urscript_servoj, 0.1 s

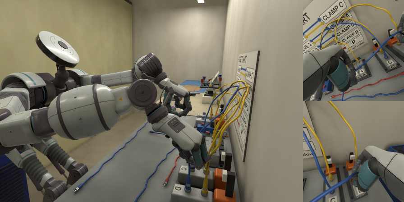R joints 120 49 -69 77 58 -70 71, 993 -373 132, 23 32 -92, 81 -58 0, 0, tips 24 49 134, 28 65 136, 8 54 93. L joints 136 11 -84 78 58 -86 71, 899 -129 194, 9 1 -100, -99 -8 -9, 0, tips 24 -47 134, 28 -66 136, 9 -56 78. Torso joints 280. Base. Camera 1027 -892 433, -30 93 -22, 95 32 1
servoj([2.1023, 0.8556, -1.2068, 1.3467, 1.0175, -1.2141, 1.2377]) # right
rq_move(255) # right
set_thumb([0.024, 0.049, 0.134]) # right
set_index([0.028, 0.065, 0.136]) # right
set_middle([0.008, 0.054, 0.093]) # right
servoj([2.3742, 0.1964, -1.4613, 1.3665, 1.0058, -1.5056, 1.2347]) # left
rq_move(255) # left
set_thumb([0.024, -0.047, 0.134]) # left
set_index([0.028, -0.066, 0.136]) # left
set_middle([0.009, -0.056, 0.078]) # left
set_torso([0.280])
set_base([0.000, 0.000, 0.0000])

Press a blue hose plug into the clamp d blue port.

servoj([2.1044, 0.8566, -1.2060, 1.3497, 1.0179, -1.2179, 1.2385]) # right
set_thumb([0.024, 0.055, 0.133]) # right
set_index([0.028, 0.062, 0.135]) # right
set_middle([0.008, 0.055, 0.093]) # right
servoj([2.3471, 0.2266, -1.4815, 1.4217, 0.9890, -1.4938, 1.2665]) # left
set_thumb([0.025, -0.054, 0.130]) # left
set_index([0.029, -0.059, 0.132]) # left
set_middle([0.009, -0.056, 0.079]) # left
set_torso([0.279])
set_base([0.000, 0.000, -0.0002])
